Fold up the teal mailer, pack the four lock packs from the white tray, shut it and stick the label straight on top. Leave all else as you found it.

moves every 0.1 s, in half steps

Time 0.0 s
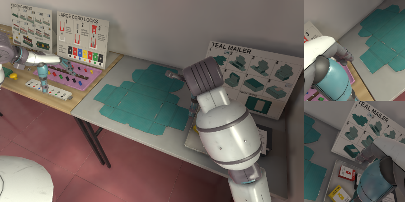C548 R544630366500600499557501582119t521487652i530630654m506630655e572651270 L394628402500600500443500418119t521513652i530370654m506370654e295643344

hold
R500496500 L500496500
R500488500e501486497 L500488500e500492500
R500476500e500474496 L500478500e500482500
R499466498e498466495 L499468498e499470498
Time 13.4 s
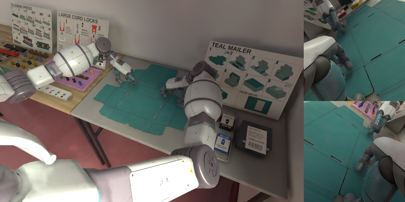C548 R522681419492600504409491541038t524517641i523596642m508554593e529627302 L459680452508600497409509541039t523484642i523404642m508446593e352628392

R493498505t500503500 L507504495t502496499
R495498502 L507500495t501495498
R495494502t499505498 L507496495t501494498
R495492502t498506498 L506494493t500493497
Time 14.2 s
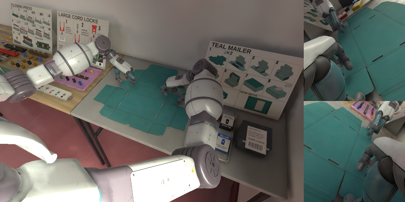C548 R523678419491600504409490541038t524517642i523596642m508554593e530627302 L459678451509600496409510541037t525482641i523404642m508446593e352628392

R487490506t498509495 L510488493t498492496
R485488506 L512488493t497492496
R484488507t497509495 L514488492t497492496
R482488508 L516488491t497492496e502496505
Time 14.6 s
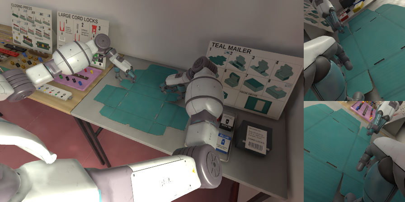C548 R522675419492600504409491541036t524518640i523596642m508554593e531626302 L459674451509600496409510540036t524481640i523404642m508446593e351627392

R480490509 L518488492
R478492510t498508496 L520490491
R477492512 L522492490
R477496512t498507497 L522494490
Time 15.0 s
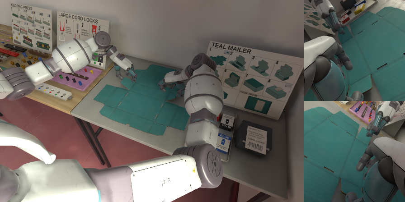C548 R521671420492600504409491542034t523521638i523596642m508554593e531626302 L461671450508600496409509540034t523480639i523404642m508446593e351625394

R479502511 L521500493
Rt499502500 Lt500502501
Rt501496503 Lt501505503
Rt502494504 Lt501505503
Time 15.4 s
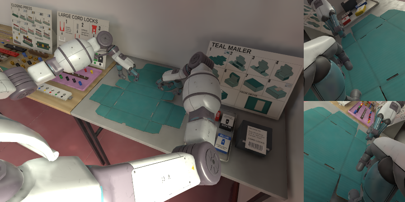C548 R518671422491599504409490541029t521526637i523596642m508554593e530626303 L464670450509599496409510541032t522477638i523404642m508446593e353626394

Rt502494503
Rt501497501
hold
Lt500501500
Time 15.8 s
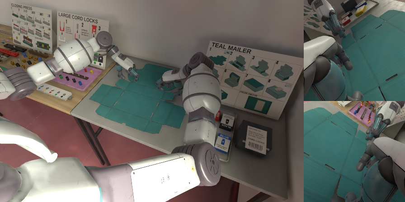C548 R518671421491599504409490541035t523520640i523596642m508554593e530626303 L464670449510599495409511541034t523480640i523404642m508446593e353626394

R499502498 L499504498
R499502498
hold
hold
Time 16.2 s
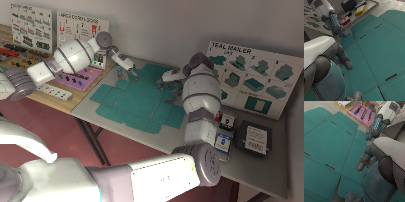C548 R518671421491599504409490541035t523520640i523596642m508554593e530626303 L463671449510599495409511541035t523480640i523404642m508446593e353626393

R516508493500498500500 L464504512500498500500
R529512487500494500500 L429508522
R524520490 L412516528500496500500
R504524498 L429524522
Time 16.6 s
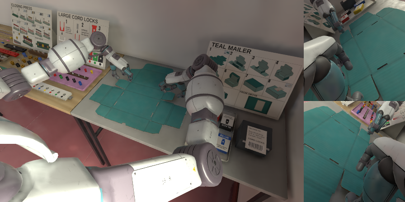C548 R522673420490599505408489539035t523520640i523596642m508554593e531626303 L453672453510599496409511539035t523480640i523404642m508446593e345626393

R496530502 L461538511
R495528504 L494542501
R490518507 L516528493
R484510507 L520512491
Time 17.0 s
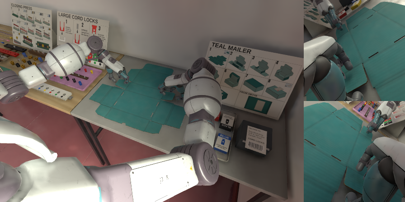C548 R521678420490599504408489538035t523520640i523596642m508554593e529627304 L449679454510599495409511539035t523480640i523404642m508446593e343628391

R479504507 L520504491
R479504507 L518504492500498500500
R483504505e499498503 L515504494
R485504506 L515500494
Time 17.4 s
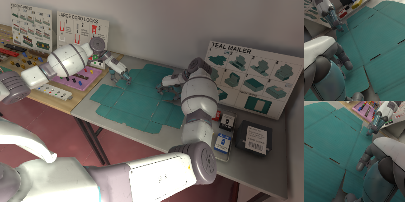C548 R517679422491600504408490539038t523517640i523596642m508554593e528627305 L452680452510599496408510538037t523483640i523404642m508446593e345629391

R487500506t500503499 L514498492t500497499
R488498503502500504500t500505499 L512494493499500498500
R489492505502500505500 L510490493498502496500t500494498
R486490504t500507498 L511486495498502495500t500493498
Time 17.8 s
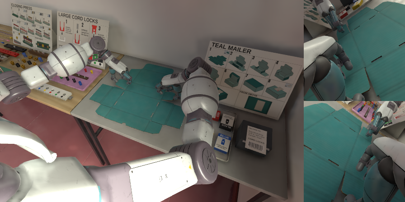C548 R517678422490599504408489539039t523516641i523596642m508554593e528627304 L452678452510599496408511538039t523484641i523404642m508446593e345628391

R487488506502500505500 L513486494498500495500
R485488506502498505500t499507497 L512486493498500495500t500493498
R485490506501498508500t499507497 L514488492498500495500t499493497
R484490507 L516488493498500495500
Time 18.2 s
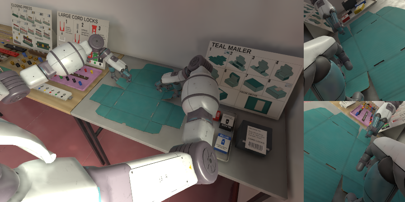C548 R516674422488599506409487538036t523519640i523596642m508554593e528626305 L453675452513599495409513538036t523481640i523404642m508446593e345628391

R484492507502500505500 L516488493497500493500
R485492506502500505500 L515488494
R493484503502500505500t500501500 L508480499498500495500t500499500
R492482501502500505500 L509482496498500495500t500500501
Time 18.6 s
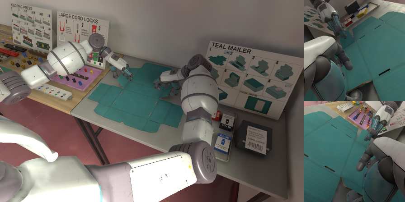C548 R513672423484598507409483538031t522523638i523596642m508554593e528627305 L456671451517598493409518538031t523477638i523404642m508446593e346629391

R490488502502500505500t501500501 L508488494t500501501
R493490503t501499501 L508490494498500496500
R495494504502500504500 L505492498t500501501
Rt500499501 Lt500501501
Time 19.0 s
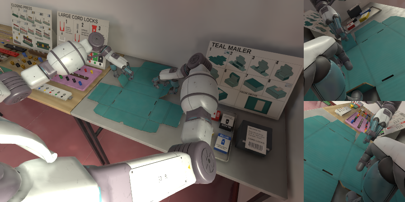C548 R512669424481598508410480538033t523522639i523596642m508554593e528627305 L458669450519598492410521538033t523478639i523404642m508446593e346629390

Rt500499501
Lt500501500
Rt500499500
Lt501500500
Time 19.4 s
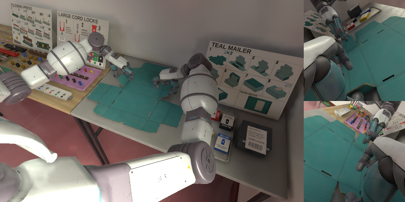C548 R512669424481598508410479537035t523520640i523596642m508554593e527627305 L458669450519598492410521538035t523480640i523404642m508446593e346629390

R499502498
R499500498 L500498500
L499498498
hold
